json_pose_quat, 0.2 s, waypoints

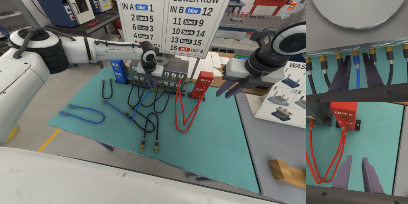R 483 -228 1048, 29 -3 -96, -11 -99 0, 25. L 622 100 923, 31 -3 -95, -11 -99 0, 29. Base. Head 10 52. Camera 144 13 1366, 61 11 -79, 17 -98 0
{"right": {"position": [0.483, -0.228, 1.048], "rotation": [0.009, 0.988, -0.053, 0.146], "gripper": 0.025}, "left": {"position": [0.622, 0.100, 0.923], "rotation": [0.008, 0.986, -0.053, 0.158], "gripper": 0.029}, "base": [0.000, 0.000, 0.000], "head": [0.176, 0.906]}

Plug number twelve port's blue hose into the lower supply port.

{"right": {"position": [0.483, -0.227, 1.047], "rotation": [0.006, 0.988, -0.054, 0.146]}, "left": {"position": [0.623, 0.100, 0.922], "rotation": [0.009, 0.986, -0.053, 0.155], "gripper": 0.025}, "head": [0.168, 0.889]}
